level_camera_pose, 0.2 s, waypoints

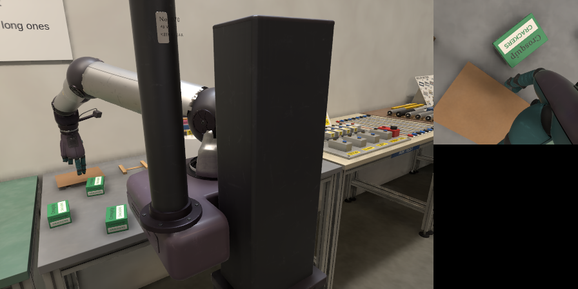R -557 350 1007, -42 67 61, 38 74 -56, 96, tips 15 -12 123, 24 105 124, 6 106 125, -10 40 66, -21 39 60. Base. Camera 1275, -1 29 96, 100 3 0
R361588502458567561538574444096t500500500i500500500m500500500r500500500l500500500 B500500500

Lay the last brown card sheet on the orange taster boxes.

R361588502458567561538574445096r500500499
